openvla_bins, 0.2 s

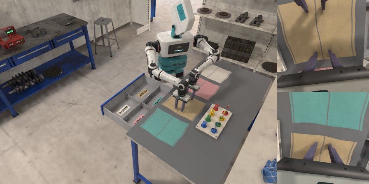R 342 139 1599, 2 74 67, -77 -42 49, 48. L 453 45 1698, 3 74 68, -76 -42 49, 48. Base. Camera 2052, -2 -74 -67

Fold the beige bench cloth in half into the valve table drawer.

127 131 131 128 128 128 95 128 133 130 128 128 128 96 128 128 128
